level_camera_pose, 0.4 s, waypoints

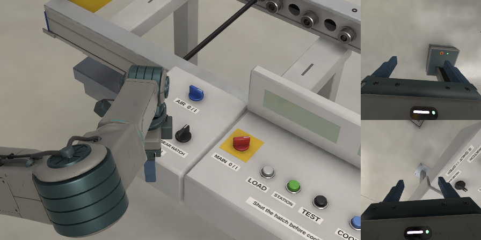R -69 950 782, 0 100 0, 0 0 100, 80. L -701 927 1315, 0 100 0, 79 0 -62, 110. Camera 2020, -1 73 68, 100 1 0
R483738446500600500500500600080 L325732579500600500579500438110

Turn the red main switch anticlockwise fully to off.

R491739450500600500542500591074
